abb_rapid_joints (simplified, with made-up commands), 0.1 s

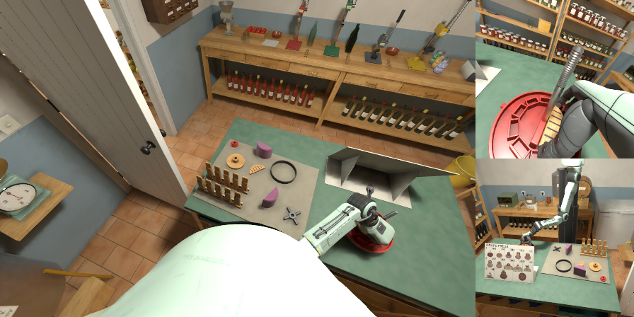R joints 56 18 82 -32 -77 81, 349 -561 69, 21 -17 -96, -64 -77 0, 60, tips 19 2 149, 19 109 150, 8 54 76, -14 52 68. Torso joints 793. Base. Camera 104 2 895, 59 2 -80, 3 -100 0
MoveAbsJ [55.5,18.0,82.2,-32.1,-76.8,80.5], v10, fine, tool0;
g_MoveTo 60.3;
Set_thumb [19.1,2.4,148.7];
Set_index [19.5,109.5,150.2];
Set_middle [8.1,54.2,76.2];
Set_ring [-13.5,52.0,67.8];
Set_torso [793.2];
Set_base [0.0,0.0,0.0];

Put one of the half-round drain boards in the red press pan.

MoveAbsJ [55.5,17.9,82.2,-32.1,-76.8,80.6], v10, fine, tool0;
g_MoveTo 45.3;
Set_thumb [19.1,10.4,149.7];
Set_index [19.5,101.5,151.2];
Set_middle [8.1,53.4,76.7];
Set_ring [-13.5,52.1,67.8];
Set_base [-0.1,0.0,0.0];
